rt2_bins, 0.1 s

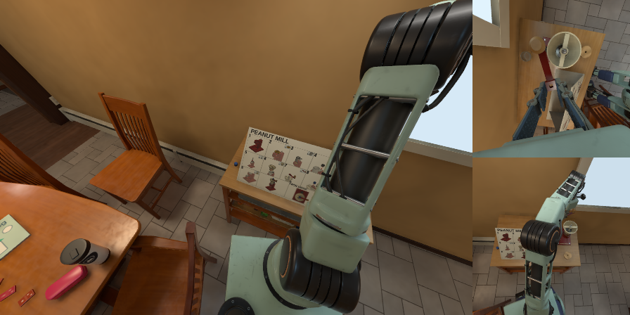R 502 -315 351, 1 0 -100, -99 -11 -1, 22. Base. Head 5 52. Camera -5 142 763, 61 5 -79, 9 -100 0

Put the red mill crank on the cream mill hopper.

0 122 120 130 128 128 114 234 128 128 128 128 128
